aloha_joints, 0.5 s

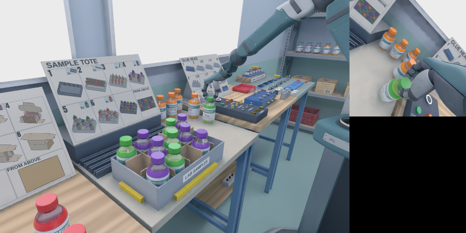R joints 71 27 106 10 0, 264 -548 104, 0 0 -100, 32 -95 0, 28, tips 15 25 124, 21 69 125, 4 68 125. Torso joints 610. Base. Camera 888 293 412, -42 -83 -37, -90 44 3
[1.241, 0.471, 1.857, 0.170, 0.003, 0.29, 0.015, 0.025, 0.124, 0.021, 0.069, 0.125, 0.004, 0.068, 0.125, 0.610, 0.000, 0.000, 0.000]

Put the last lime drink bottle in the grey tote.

[1.240, 0.461, 1.854, 0.182, 0.004, 0.14, 0.017, 0.043, 0.118, 0.021, 0.055, 0.122, 0.005, 0.060, 0.123, 0.610, 0.000, 0.000, 0.000]
